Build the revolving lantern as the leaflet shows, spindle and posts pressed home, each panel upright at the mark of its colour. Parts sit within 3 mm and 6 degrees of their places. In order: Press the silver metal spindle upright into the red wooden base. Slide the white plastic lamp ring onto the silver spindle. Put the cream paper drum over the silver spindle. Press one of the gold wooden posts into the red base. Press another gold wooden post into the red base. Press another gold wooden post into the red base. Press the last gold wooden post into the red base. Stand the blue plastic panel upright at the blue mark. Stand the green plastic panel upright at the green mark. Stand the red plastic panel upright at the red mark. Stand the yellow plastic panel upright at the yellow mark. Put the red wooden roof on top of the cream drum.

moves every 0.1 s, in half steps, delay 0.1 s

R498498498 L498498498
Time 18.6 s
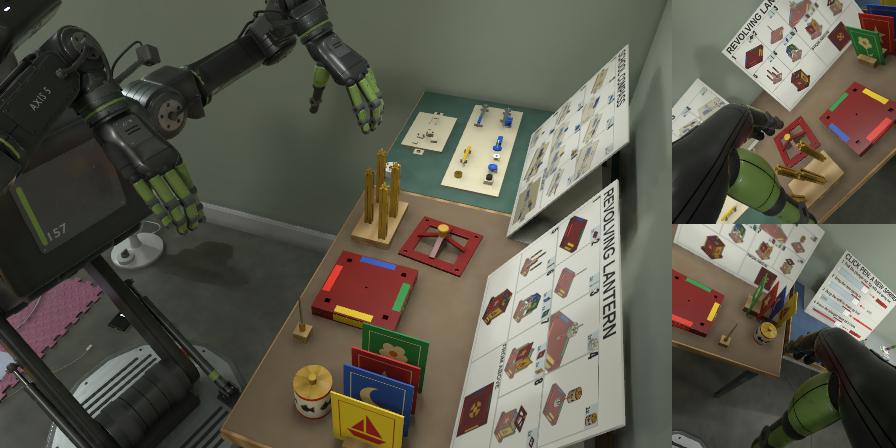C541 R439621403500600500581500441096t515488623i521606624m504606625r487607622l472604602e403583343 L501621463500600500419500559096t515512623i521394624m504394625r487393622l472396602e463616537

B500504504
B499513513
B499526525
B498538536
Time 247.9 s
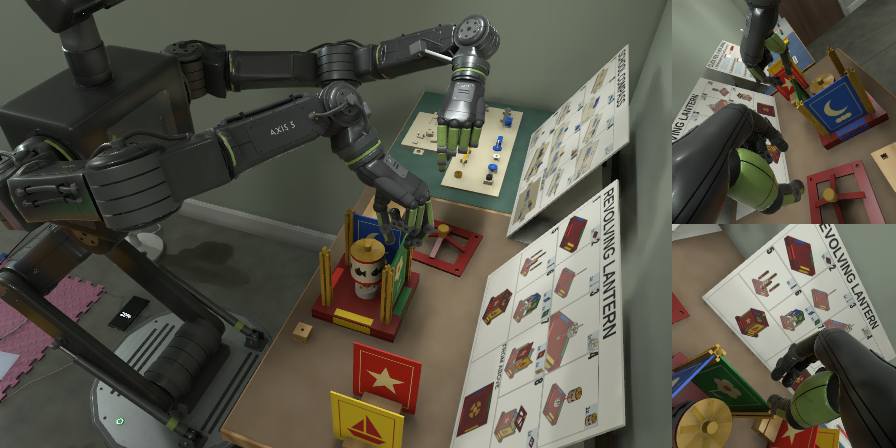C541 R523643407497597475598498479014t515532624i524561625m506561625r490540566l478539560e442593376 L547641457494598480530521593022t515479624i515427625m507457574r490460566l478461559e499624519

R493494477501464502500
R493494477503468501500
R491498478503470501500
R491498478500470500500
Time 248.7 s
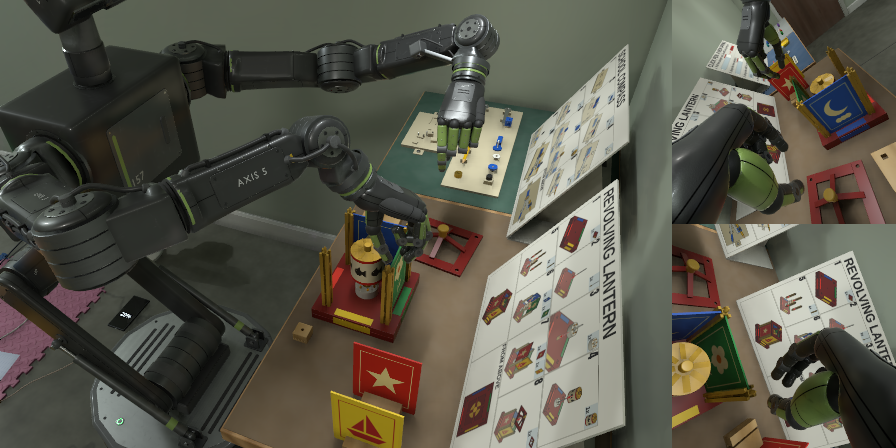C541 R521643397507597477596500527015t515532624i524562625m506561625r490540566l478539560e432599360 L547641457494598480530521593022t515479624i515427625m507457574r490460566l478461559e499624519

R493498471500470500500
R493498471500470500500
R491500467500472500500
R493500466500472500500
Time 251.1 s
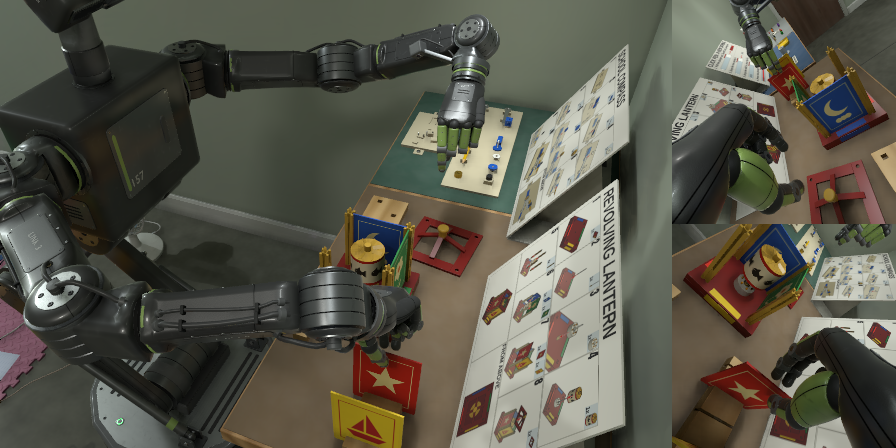C541 R516655364522597491537500593015t515532624i524562625m506561625r490540566l478539560e426619351 L547641457494598480530521593022t515479624i515427625m507457574r490460566l478461559e499624519

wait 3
R497496503
hold
hold
R498498501
hold
hold
R498502501
R500506500
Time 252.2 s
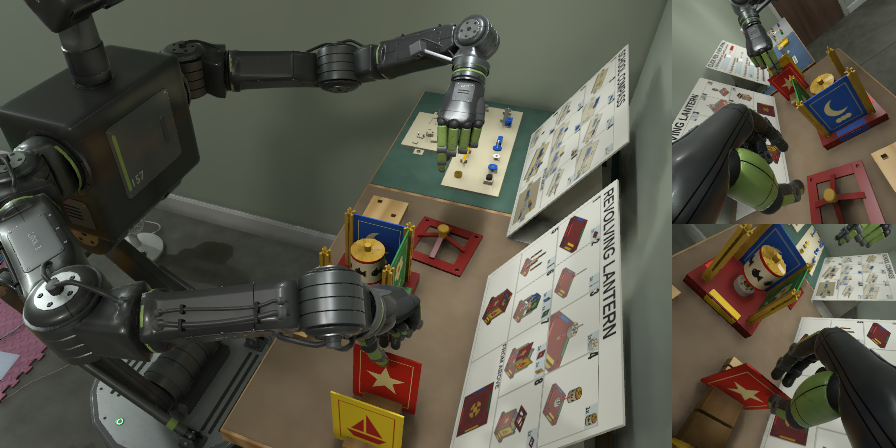C541 R516655364522597491537500593015t515532624i524562625m506561625r490540566l478539560e426619351 L547641457494598480530521593022t515479624i515427625m507457574r490460566l478461559e499624519

R500508500
R498508501
R498508501
R499510498
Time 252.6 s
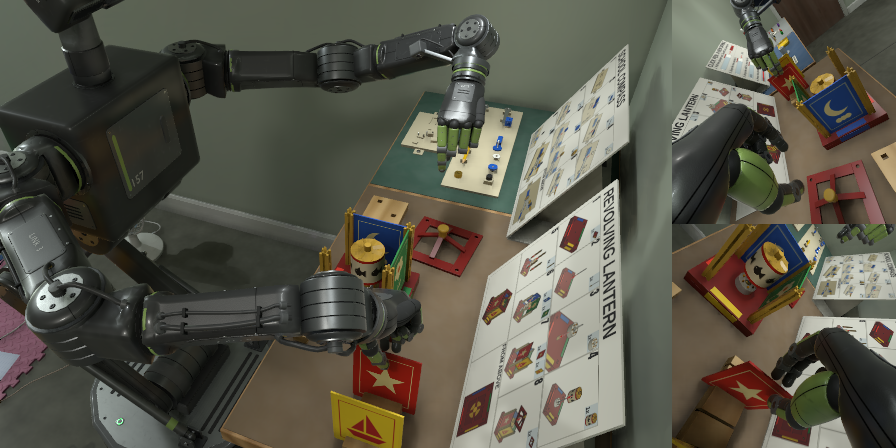C541 R516657364522597491537500593015t515532624i524562625m506561625r490540566l478539560e426620351 L547641457494598480530521593022t515479624i515427625m507457574r490460566l478461559e499624519

R500510500
R498508501
hold
hold
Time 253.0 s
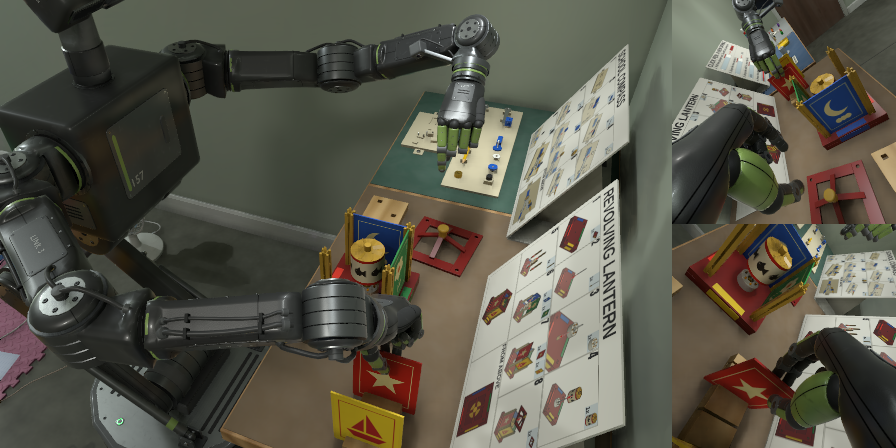C541 R516659364522597491537500593015t515532624i524562625m506561625r490540566l478539560e426621351 L547641457494598480530521593022t515479624i515427625m507457574r490460566l478461559e499624519

hold
Rt500505500i500495500m500495500
hold
Rt500505500i500494500m500495500
Rt500505500i500494500m500495500
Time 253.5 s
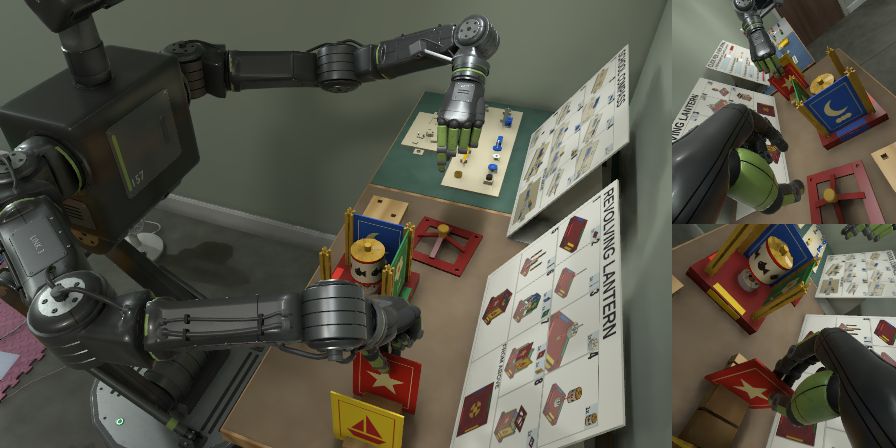C541 R516660364522597491537500593007t515536624i524558626m506557625r490540566l478539560e426621351 L547641457494598480530521593022t515479624i515427625m507457574r490460566l478461559e499624519

Rt500504500i500494500m500495500
Rt500504500i500495500m500495500
Rt500502499i499498499m500499499
Rt501507497i499497498m499498498r500500499l501500499
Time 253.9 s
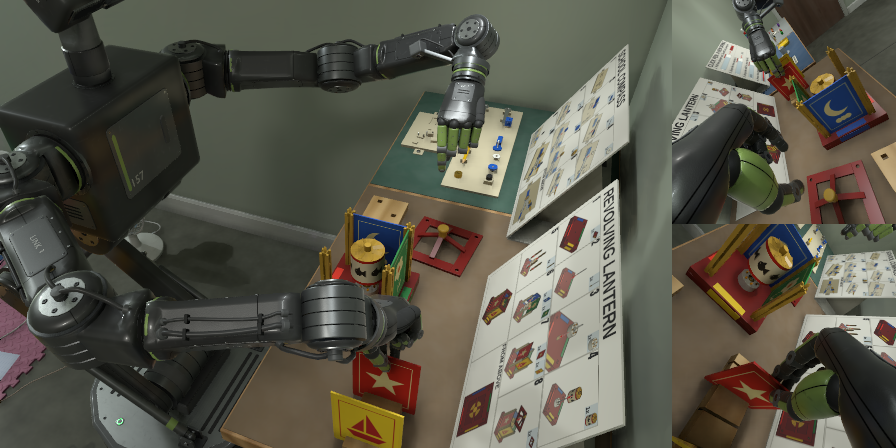C541 R516659364522597491537500593000t515538625i525553626m507553626r490540566l478539560e426621351 L547641457494598480530521593022t515479624i515427625m507457574r490460566l478461559e499624519

Rt501512495i498496497m499497497r500500497l501500497
Rt501512496i499495498m499496498
Rr500500497
Rt501510497m500495498r500500497l501501497
R498494501i498494498
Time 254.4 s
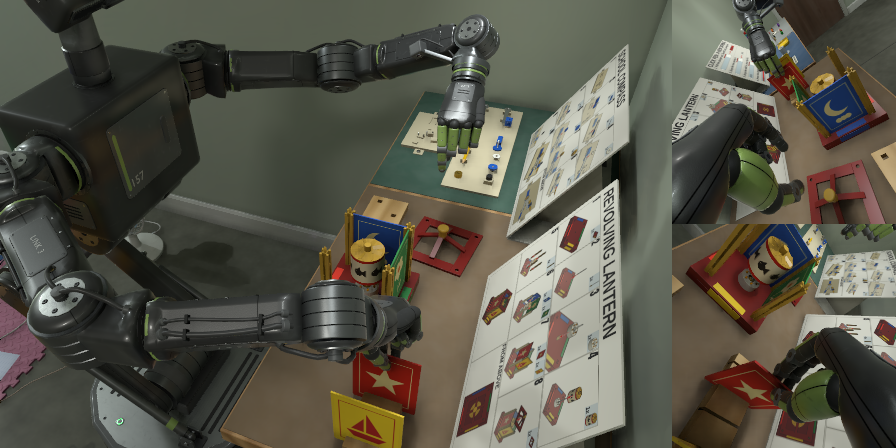C541 R516660364522597491537500593000t515540624i524553625m506554625r490540563l479539557e426621351 L547641457494598480530521593022t515479624i515427625m507457574r490460566l478461559e499624519

R498492501r500500497
R499490503r500500497l500500498
R499488503
R499484503r500501497l500500498
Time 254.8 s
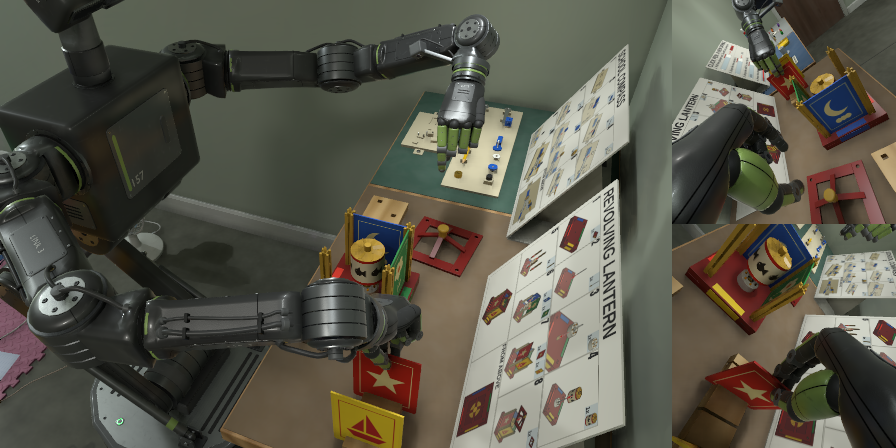C541 R516659364522597491537500593000t515540624i523553626m506553625r490540560l479540554e426621351 L547641457494598480530521593022t515479624i515427625m507457574r490460566l478461559e499624519

R498480501
R498480501
R496480501r499501499l500501499
R496480500
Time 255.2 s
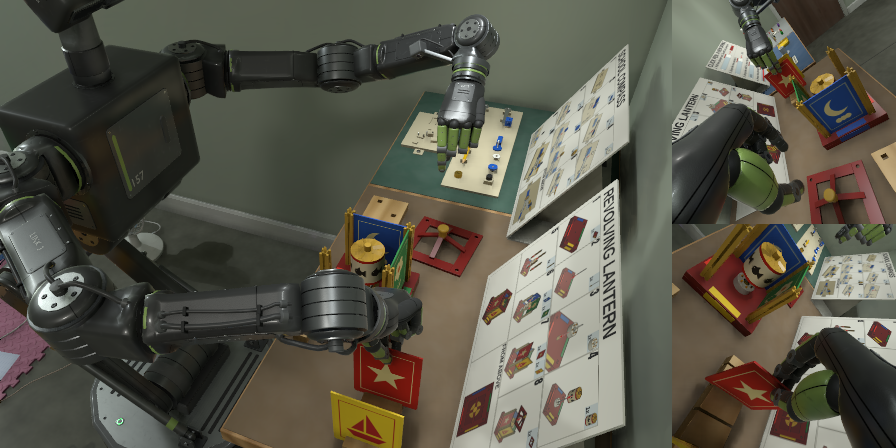C541 R516655364522597491537500593000t515540624i523553626m506553625r491541557l479540552e427619351 L547641457494598480530521593022t515479624i515427625m507457574r490460566l478461559e499624519

R496478500
R498478501i499495498r500502499l500501499
R499482503
hold
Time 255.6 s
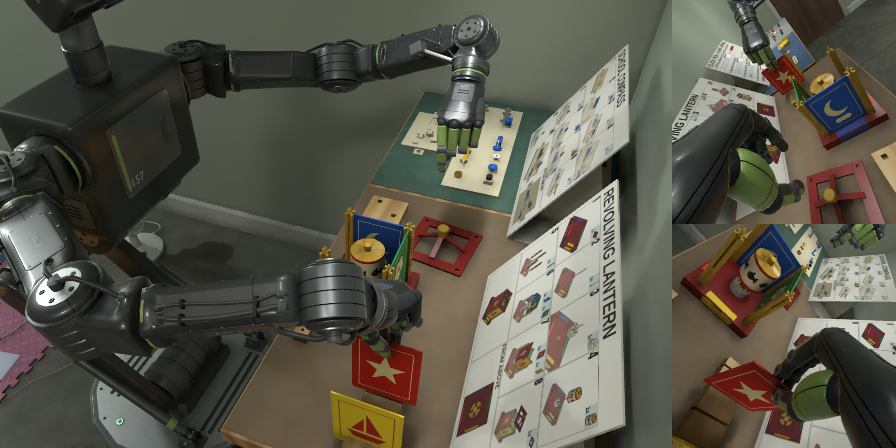C541 R516651363522597491537500593000t515540624i523553625m506553625r490542556l478541551e427618351 L547641457494598480530521593022t515479624i515427625m507457574r490460566l478461559e499624519

hold
hold
R496492501
R494484502502500499500
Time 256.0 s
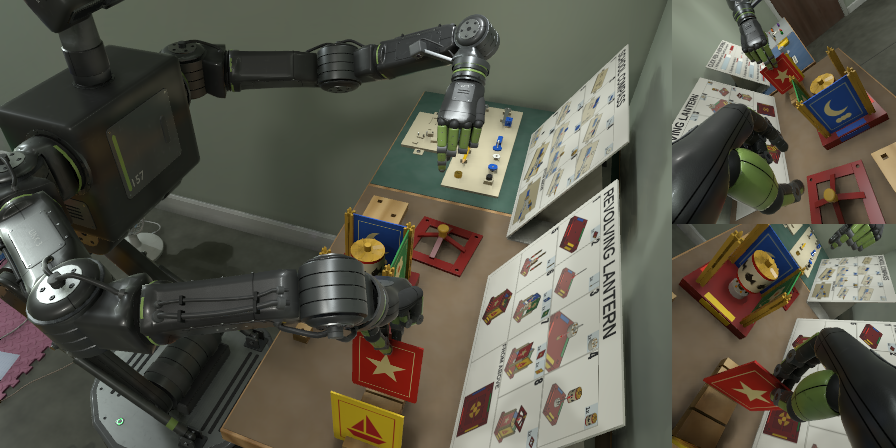C541 R516650364522597491537500593000t515540624i524553625m506553625r490543556l478542551e427617352 L547641457494598480530521593022t515479624i515427625m507457574r490460566l478461559e499624519

R495474504e499482503
R497468503502502499500e500480504
R496460506504504499500
R491456510504504499500
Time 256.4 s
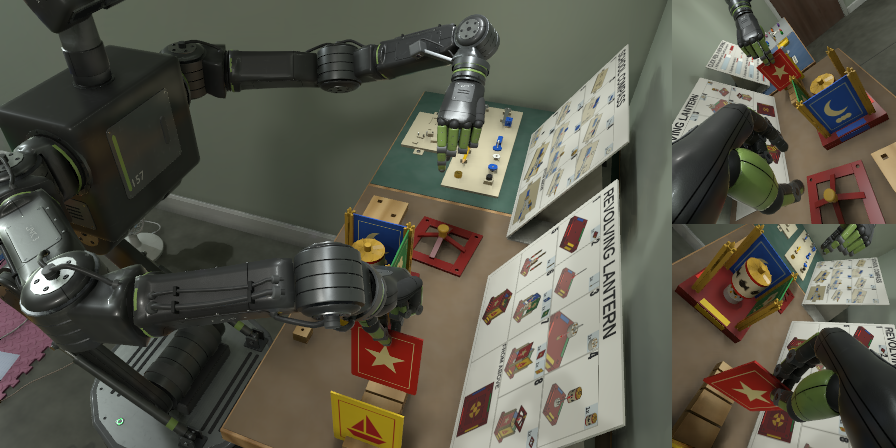C541 R516645364522597492538498592000t515540624i524553625m506553625r490543556l478542551e427614352 L547641457494598480530521593022t515479624i515427625m507457574r490460566l478461559e499624519

R489454511502506499500
R487456511502508499500
R487458516502508499500
R488458518500510500500
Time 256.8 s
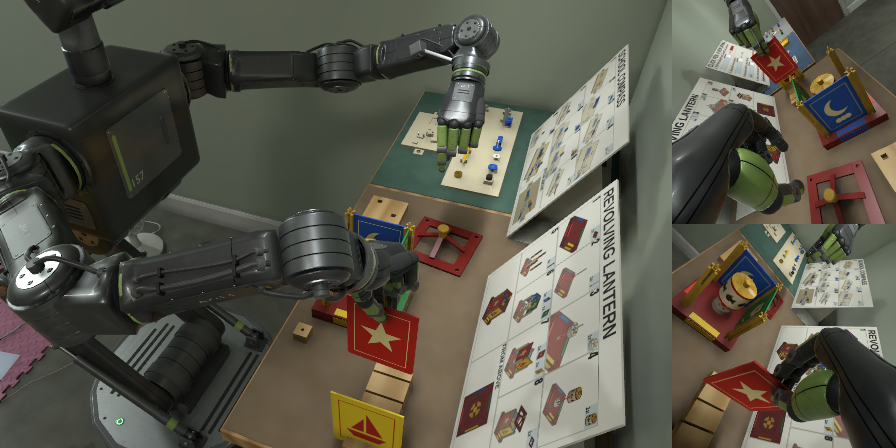C541 R514636366523597493542496590000t515540624i524553625m506553625r490543556l478542551e425611351 L547641457494598480530521593022t515479624i515427625m507457574r490460566l478461559e499624519

R489456522500516500500
R488456524502520499500
R485456527500526500500e478472494
R484456530500530500500
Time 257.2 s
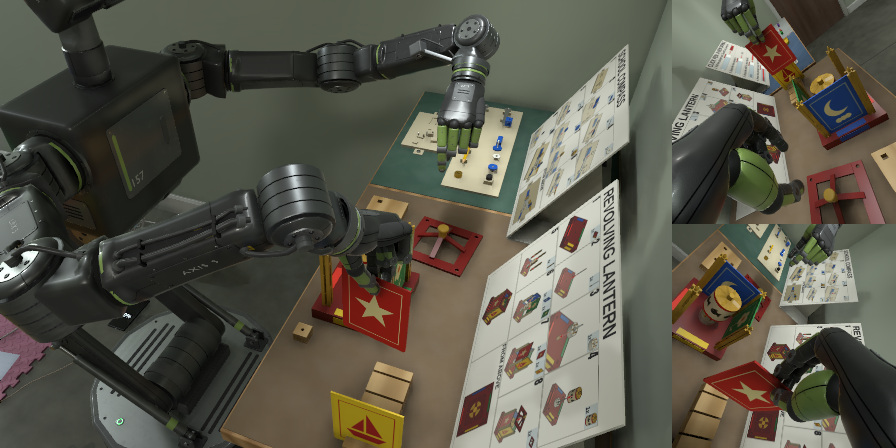C541 R512627371522597491553496584000t515540624i524553625m506553625r490543556l478542551e422607349 L547641457494598480530521593022t515479624i515427625m507457574r490460566l478461559e499624519

R482460535500530500500
R482468537502530499500
R486476536500530500500
R490484534500528500500
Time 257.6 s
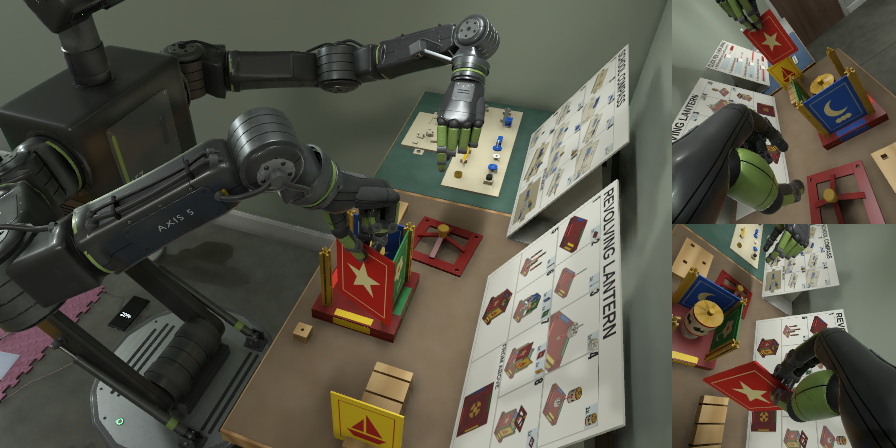C541 R508620378519597486571496570000t515540624i524553625m506553625r490543556l478542551e417601348 L547641457494598480530521593022t515479624i515427625m507457574r490460566l478461559e499624519

R490488534500528500500
R488492535500526500500
R488492535500526500500e495474509
R488492535500526500500
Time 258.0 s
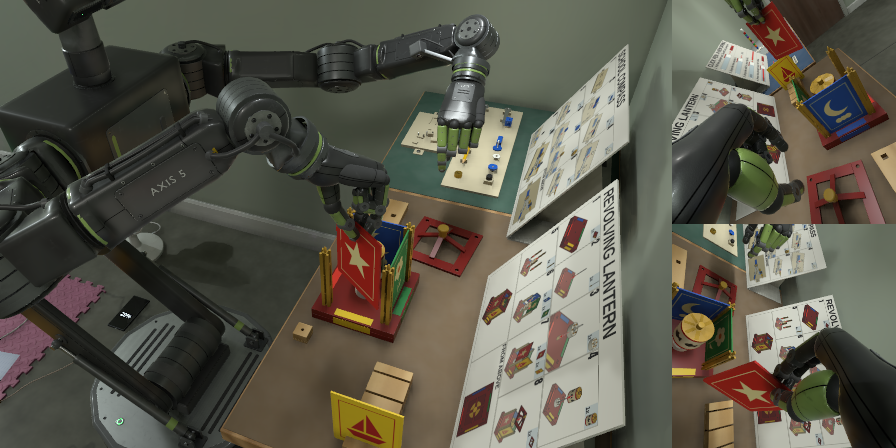C541 R506618385516597483584496554000t515540624i524553625m506553625r490543556l478542551e415597349 L547641457494598480530521593022t515479624i515427625m507457574r490460566l478461559e499624519

R489492537500526500500
R489494537500526500500
R491494536500526500500
R493492535500526500500
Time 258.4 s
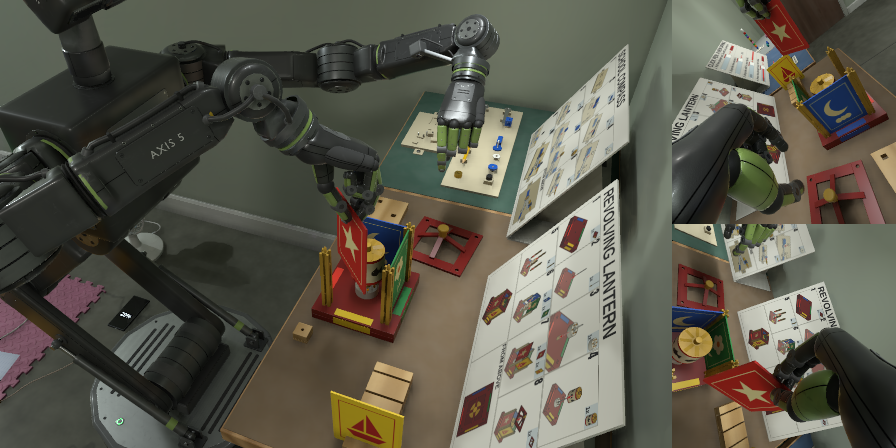C541 R504617392512597480593496537000t515540624i524553625m506553625r490543556l478542551e415591351 L547641457494598480530521593022t515479624i515427625m507457574r490460566l478461559e499624519

R494494535500526500500
R494496535500526500500
R492496533500528500500
R489496532500528500500
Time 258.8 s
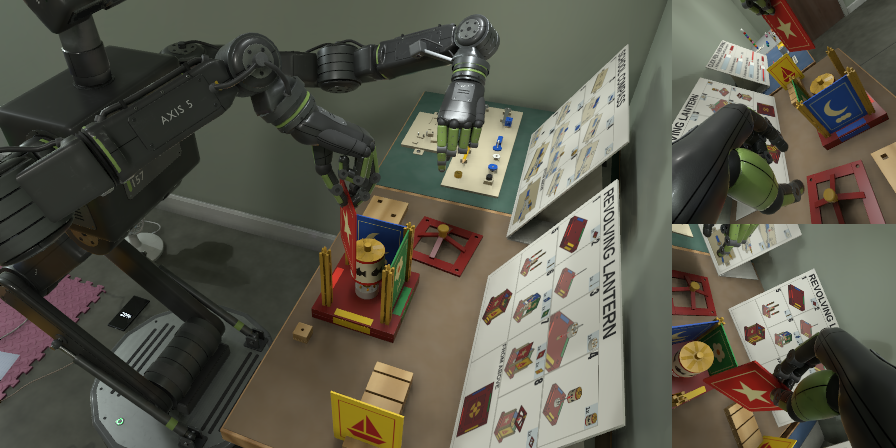C541 R503616400508597478598496518000t515540624i524553625m506553625r490543556l478542551e418586356 L547641457494598480530521593022t515479624i515427625m507457574r490460566l478461559e499624519

R490498534500526500500e514470531
R493498535500526500500
R491496538500528500500
R490498540500528500500
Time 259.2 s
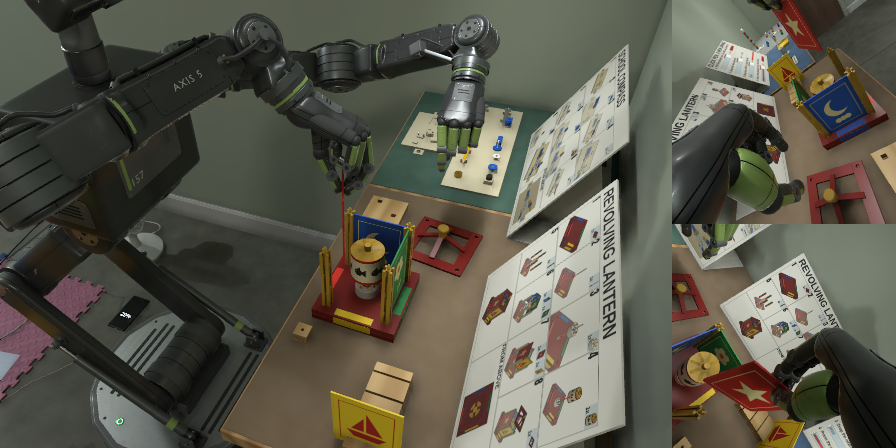C541 R502616407503597477600496497000t515540624i524553625m506553625r490543556l478542551e421580363 L547641457494598480530521593022t515479624i515427625m507457574r490460566l478461559e499624519

R490498540500526500500
R491498538500526500500
R491498538500526500500
R493500537500524500500
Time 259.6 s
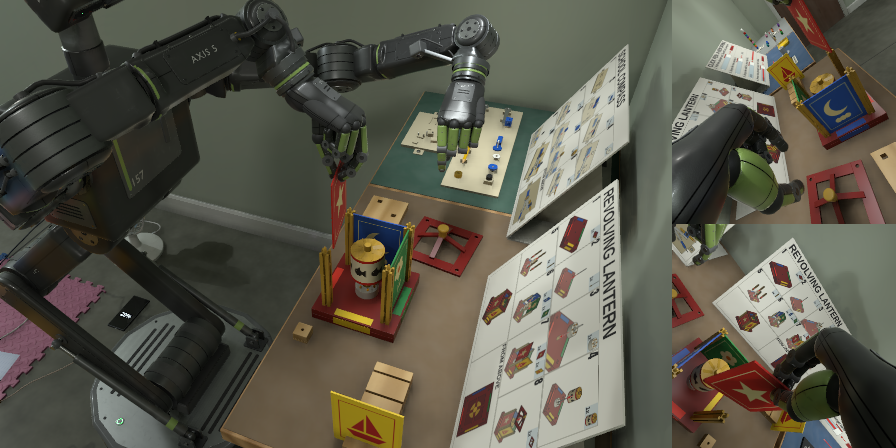C541 R500616416498597477597496477000t515540624i524553625m506553625r490543556l478542551e426575372 L547641457494598480530521593022t515479624i515427625m507457574r490460566l478461559e499624519

R493506531500520500500
R494510522500516500500
R494510513500510500500
R495508509500508500500
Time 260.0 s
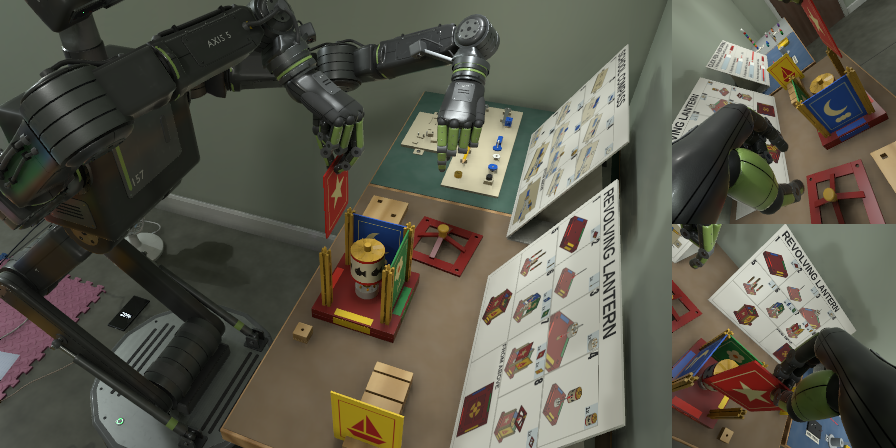C541 R499618422495597477593496464000t515540624i524553625m506553625r490543556l478542551e430573380 L547641457494598480530521593022t515479624i515427625m507457574r490460566l478461559e499624519

R495506504
hold
R497498499
hold
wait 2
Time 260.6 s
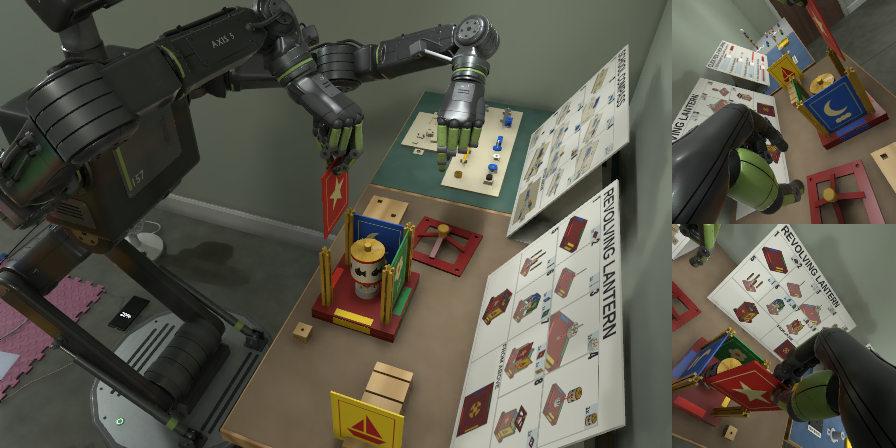C541 R499619423494597477592496462000t515540624i524553625m506553625r490543556l478542551e431573382 L547641457494598480530521593022t515479624i515427625m507457574r490460566l478461559e499624519

R497498499
hold
R497498497
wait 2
R497498499t500510496m500496498
Re497496503
R497500499
